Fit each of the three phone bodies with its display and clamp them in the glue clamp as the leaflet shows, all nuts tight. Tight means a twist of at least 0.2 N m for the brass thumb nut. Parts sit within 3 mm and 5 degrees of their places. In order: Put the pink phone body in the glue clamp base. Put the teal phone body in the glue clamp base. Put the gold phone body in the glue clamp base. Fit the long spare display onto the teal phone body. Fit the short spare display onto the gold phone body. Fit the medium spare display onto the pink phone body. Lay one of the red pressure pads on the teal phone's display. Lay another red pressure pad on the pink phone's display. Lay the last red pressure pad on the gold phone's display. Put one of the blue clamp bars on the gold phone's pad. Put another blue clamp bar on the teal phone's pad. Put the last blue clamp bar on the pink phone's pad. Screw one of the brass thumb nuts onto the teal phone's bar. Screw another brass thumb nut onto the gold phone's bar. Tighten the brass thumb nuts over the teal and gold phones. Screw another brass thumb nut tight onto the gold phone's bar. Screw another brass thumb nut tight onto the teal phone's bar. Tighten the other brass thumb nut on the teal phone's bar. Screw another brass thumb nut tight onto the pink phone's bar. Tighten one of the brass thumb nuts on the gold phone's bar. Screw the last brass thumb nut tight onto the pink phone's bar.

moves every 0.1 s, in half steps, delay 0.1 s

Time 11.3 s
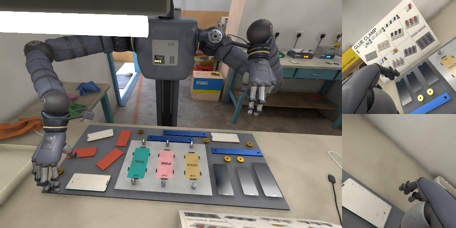C537 R418615325500600500496500400096t515488623i523605624m505606625r487582621l473591608e371548412 L566569364500600500504500600096t515512623i524395624m506394625r490460566l478461559e616577418

Rr504473453l505459452
Rl503486463
Rr500499492l500500484
Rr500500495l500501496
R504502500t500507501i500489501m500492500l500501496 L499504502500508500500t500493501i500510501m500508500e510498511
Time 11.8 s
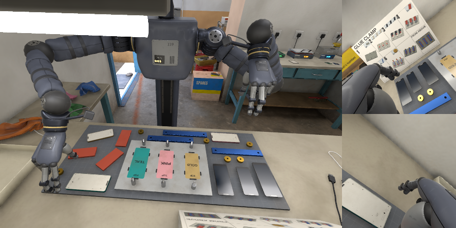C537 R418614325500600500496500400096t515488623i524605624m506606625r490540570l478538563e371548412 L566569364500600500504500600096t515512623i524395624m506394625r490460566l478461559e616577418

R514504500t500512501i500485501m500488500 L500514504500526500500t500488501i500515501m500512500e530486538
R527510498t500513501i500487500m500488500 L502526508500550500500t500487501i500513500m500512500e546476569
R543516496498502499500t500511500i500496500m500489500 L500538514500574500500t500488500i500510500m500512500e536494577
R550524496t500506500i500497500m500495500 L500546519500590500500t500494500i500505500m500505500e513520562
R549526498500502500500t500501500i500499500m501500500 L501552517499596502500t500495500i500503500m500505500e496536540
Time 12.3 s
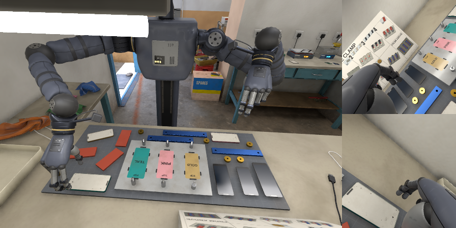C537 R425617324500600500495500400071t515504624i524590625m506590625r490540566l478539559e373550409 L566576366501600500545499589069t515496624i524413625m506410625r490460566l478461559e623574429

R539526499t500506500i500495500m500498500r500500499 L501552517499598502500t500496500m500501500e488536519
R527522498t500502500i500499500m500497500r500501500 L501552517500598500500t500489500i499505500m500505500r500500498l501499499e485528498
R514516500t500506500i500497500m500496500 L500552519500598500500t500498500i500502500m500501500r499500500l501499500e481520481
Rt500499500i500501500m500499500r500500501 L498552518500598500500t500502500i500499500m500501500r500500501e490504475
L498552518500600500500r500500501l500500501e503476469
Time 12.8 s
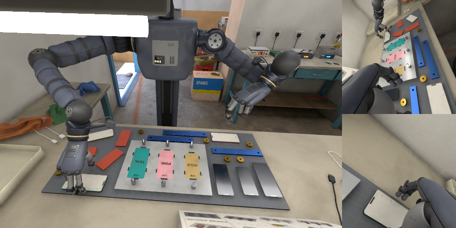C537 R433623324500600500495500400062t515509624i524586625m506587625r490541566l478539559e378553404 L565590371500600500598500520058t515488624i524417625m506414625r490460565l479461559e620582433

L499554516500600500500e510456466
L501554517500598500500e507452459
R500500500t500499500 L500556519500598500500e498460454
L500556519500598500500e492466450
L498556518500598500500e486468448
